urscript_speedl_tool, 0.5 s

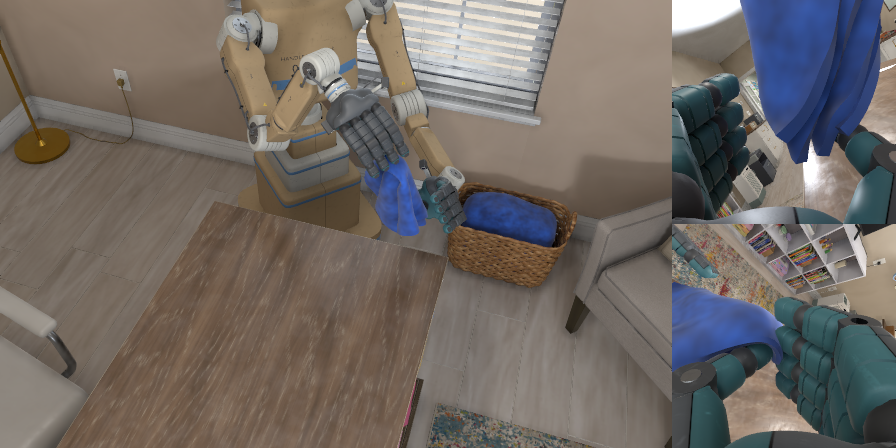R 117 992 1129, 58 53 -62, 1 -77 -64, 0, tips 0 -24 177, 43 2 183, 14 2 183, -14 2 183, -43 2 183. L 231 1210 1145, -39 -34 -86, -82 55 15, 84, tips 0 57 180, 43 -52 184, 14 -52 184, -14 -52 184, -43 -52 184. Camera 2145, 0 73 68, 100 0 0

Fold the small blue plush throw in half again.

speedl(in_tool([0.000, 0.000, 0.000, 0.00, 0.00, 0.00]), a=5) # right
rq_move(255) # right
set_thumb([0.000, 0.000, 0.000]) # right
set_index([0.000, 0.000, 0.000]) # right
set_middle([0.000, 0.000, 0.000]) # right
set_ring([0.000, 0.000, 0.000]) # right
set_little([0.000, 0.000, 0.000]) # right
speedl(in_tool([0.001, 0.012, -0.001, 0.00, 0.00, 0.00]), a=5) # left
rq_move(172) # left
set_thumb([0.000, -0.025, 0.000]) # left
set_index([0.000, 0.021, 0.000]) # left
set_middle([0.000, 0.021, 0.000]) # left
set_ring([0.000, 0.021, 0.000]) # left
set_little([0.000, 0.021, 0.000]) # left
